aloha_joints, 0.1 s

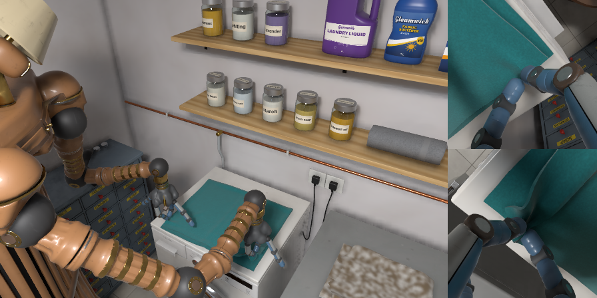R joints 15 47 -70 75 44 -93 3, 702 18 907, 0 0 -100, 67 74 0, 0, tips 0 -7 177, 116 0 177, -1 12 177, -124 0 174. L joints -57 -35 48 135 26 -107 71, 360 311 908, 0 0 -100, -67 -74 0, 1, tips 0 11 179, 143 0 159, 0 -10 179, -144 0 159. Torso joints 507. Camera 445 -861 2014, 14 83 -55, 98 -19 -3
[-0.990, -0.612, 0.830, 2.348, 0.457, -1.868, 1.242, 0.01, 0.000, 0.011, 0.179, 0.143, 0.000, 0.159, 0.000, -0.010, 0.179, -0.144, 0.000, 0.159, 0.253, 0.828, -1.230, 1.309, 0.767, -1.629, 0.057, 0.00, 0.000, -0.007, 0.177, 0.116, 0.000, 0.177, -0.001, 0.012, 0.177, -0.124, 0.000, 0.174, 0.507]

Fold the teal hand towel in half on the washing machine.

[-0.990, -0.612, 0.830, 2.347, 0.457, -1.868, 1.242, 0.05, 0.000, 0.018, 0.179, 0.146, 0.000, 0.157, 0.000, -0.018, 0.179, -0.146, 0.000, 0.157, 0.253, 0.828, -1.230, 1.309, 0.767, -1.630, 0.057, 0.00, 0.000, 0.008, 0.166, 0.119, 0.000, 0.175, 0.000, -0.013, 0.160, -0.128, 0.000, 0.172, 0.507]
